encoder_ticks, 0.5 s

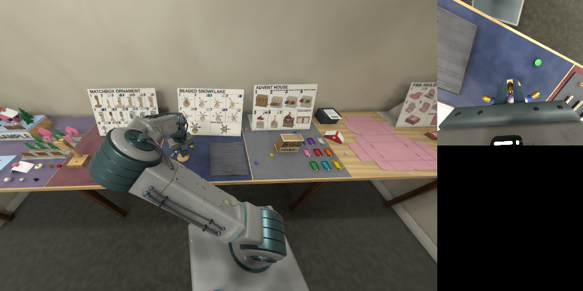R joints -69 49 -63 106 52 59 144, 507 212 103, 0 0 -100, -34 94 0, 12. Torso joints 506. Base. Camera 0 134 713, 65 -14 -75, -21 -98 0
1263,2610,1337,3256,2641,2717,3687,12,506,0,0,2048

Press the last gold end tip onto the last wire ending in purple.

1281,2623,1345,3226,2643,2727,3695,9,506,0,0,2048
